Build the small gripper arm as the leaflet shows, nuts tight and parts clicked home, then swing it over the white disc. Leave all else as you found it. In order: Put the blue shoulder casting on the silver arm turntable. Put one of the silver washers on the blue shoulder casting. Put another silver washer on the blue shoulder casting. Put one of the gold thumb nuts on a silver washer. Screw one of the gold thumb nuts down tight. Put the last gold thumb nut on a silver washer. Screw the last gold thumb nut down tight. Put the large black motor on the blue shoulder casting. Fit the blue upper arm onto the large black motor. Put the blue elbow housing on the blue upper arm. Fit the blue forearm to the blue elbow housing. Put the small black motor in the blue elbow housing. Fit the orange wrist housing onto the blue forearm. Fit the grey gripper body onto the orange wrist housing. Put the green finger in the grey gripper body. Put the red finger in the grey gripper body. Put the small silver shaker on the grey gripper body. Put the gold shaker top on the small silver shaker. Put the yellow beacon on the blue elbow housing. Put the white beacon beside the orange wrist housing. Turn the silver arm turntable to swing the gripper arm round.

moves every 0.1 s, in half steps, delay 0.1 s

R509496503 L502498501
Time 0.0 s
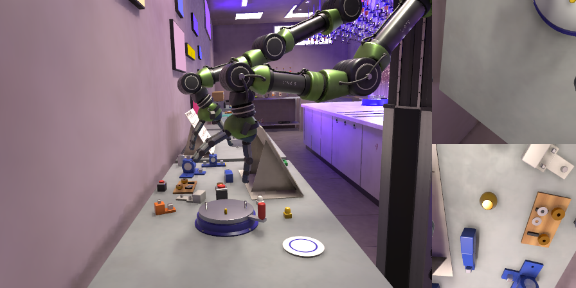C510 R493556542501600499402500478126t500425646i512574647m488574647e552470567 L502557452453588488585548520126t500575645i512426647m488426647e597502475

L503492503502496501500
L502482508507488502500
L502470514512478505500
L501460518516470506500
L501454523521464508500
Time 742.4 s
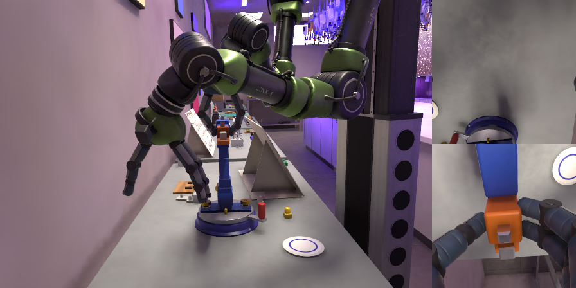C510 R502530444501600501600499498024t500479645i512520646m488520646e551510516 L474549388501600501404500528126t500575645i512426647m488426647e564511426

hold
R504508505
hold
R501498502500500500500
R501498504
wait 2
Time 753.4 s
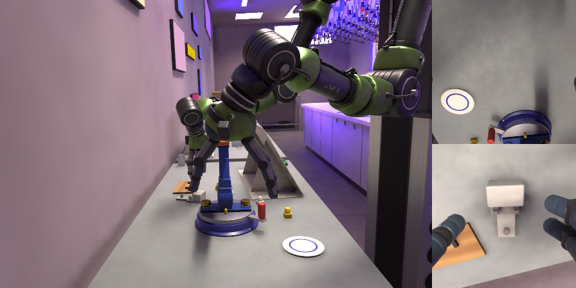C510 R482579529501600500469500405072t500455646i512544646m488544647e557508538 L504549389500600501404500528126t500575645i512426647m488426647e594512427

R496514501
R501514502500502500500
R502512501
R504512501500502500500
R502514499500502500500
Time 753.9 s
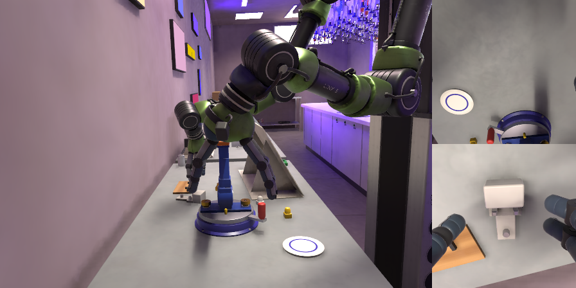C510 R481582529502600500467500406072t500455646i512544646m488544647e555508538 L504549389501600501404500528126t500575645i512426647m488426647e594511426

R502514499
R500514500500504500500
R500514500
R500514500
R500514500
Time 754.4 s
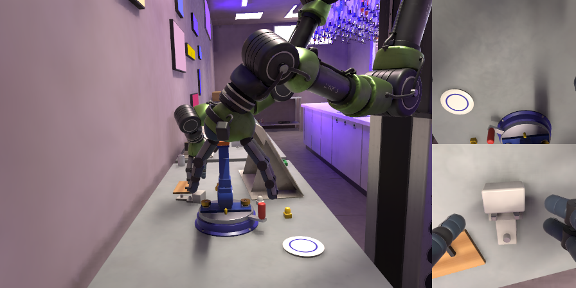C510 R480586528502600500465500406072t500455646i512544646m488544647e554507537 L504549389501600501404500528126t500575645i512426647m488426647e594511426

R502514499501502502500
R500514500
R500514500
R501514502500502500500
R501514502
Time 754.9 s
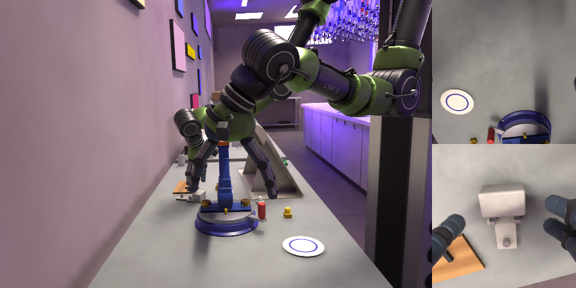C510 R480589528501600500464501407072t500455646i512544646m488544647e552506537 L504549389501600501404500528126t500575645i512426647m488426647e594511426

R501514502
R502514501
R502514501
R502512501
R502512501
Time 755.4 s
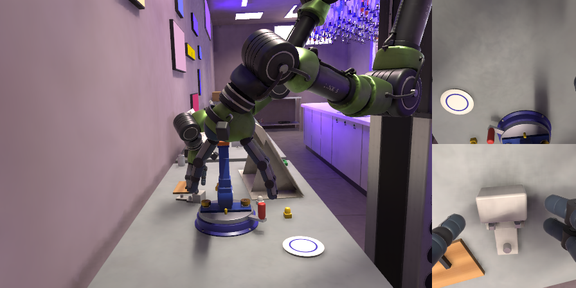C510 R480592528501600500464501407072t500455646i512544646m488544647e550505536 L504549389501600501404500528126t500575645i512426647m488426647e594511426

R503512503
R503512503
R502512501
R502512501
R502514501
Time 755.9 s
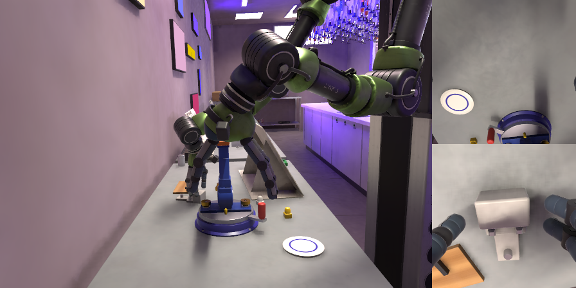C510 R480595528501600500464501407072t500455646i512544646m488544647e549504536 L504549389501600501404500528126t500575645i512426647m488426647e594511426

R502514501
R502514501
R502512501
R502512501
R502510501
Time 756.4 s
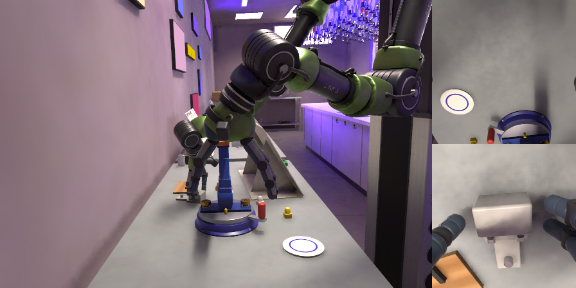C510 R480598528501600500464501407072t500455646i512544646m488544647e547502535 L504549389501600501404500528126t500575645i512426647m488426647e594511426

hold
hold
hold
hold
R499498502t500505500i500495500m500495500
R497500505
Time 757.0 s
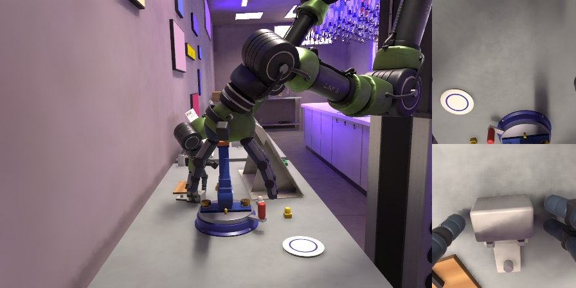C510 R480599528501600500464501407070t500456646i512543647m488543647e546501535 L504549389501600501404500528126t500575645i512426647m488426647e594511426

Ri500495500m500495500
Rt500505500i500495500m500495500
Rt500505500i500495500m500495500
Rt500505500i500495500m500495500
Rt500505500i500495500m500495500
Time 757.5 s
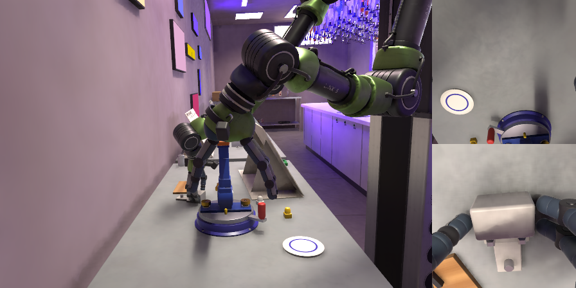C510 R479600529501600500464501407055t500464646i512535647m488536647e545501535 L504549389501600501404500528126t500575645i512426647m488426647e594511426

Rt500505500i500495500m500495500
Rt500505500i500495500m500495500
Rt500501500i500499500m500499500
Rt500512497i500492498m500491498
Rt500523493i500483496m500483496
Rt500530488i500477493m500477493
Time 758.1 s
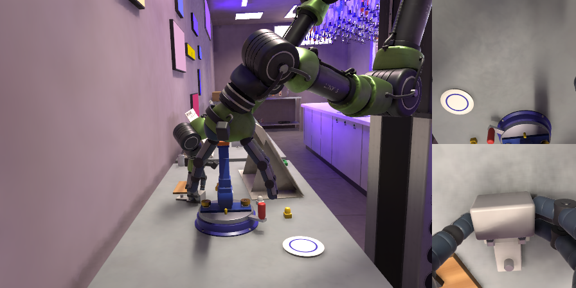C510 R479600529501600500464501407048t500468646i512532646m488532647e545501535 L504549389501600501404500528126t500575645i512426647m488426647e594511426

Rt500529489m500477493
Ri500476493m500475493
Ri500475493
R502496501
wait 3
R500472500498500501500
R499446496498496501500
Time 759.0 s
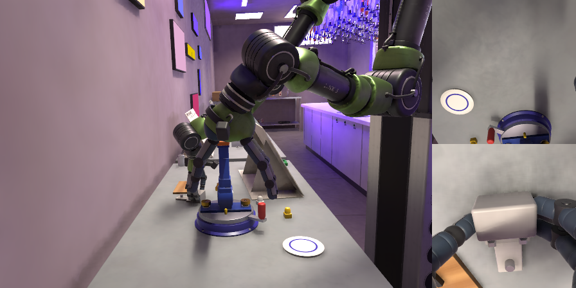C510 R479599529501600500464501407046t500470644i512532646m488532647e545501535 L504549389501600501404500528126t500575645i512426647m488426647e594511426

R495416485496486499500
R495400468494476500500
R492396454493466498500
R493400443493460498500
R492406438493456498500
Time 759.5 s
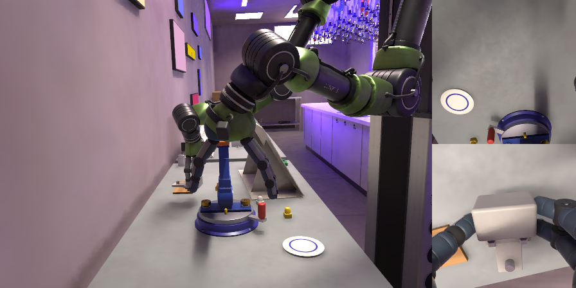C510 R478580522502600496480497402046t500470644i512532646m488532647e554506536 L504549389501600501404500528126t500575645i512426647m488426647e594511426

R492410433494454500500
R492410433494454500500
R494410431496454501500
R493412429498454501500
R492414425498454501500
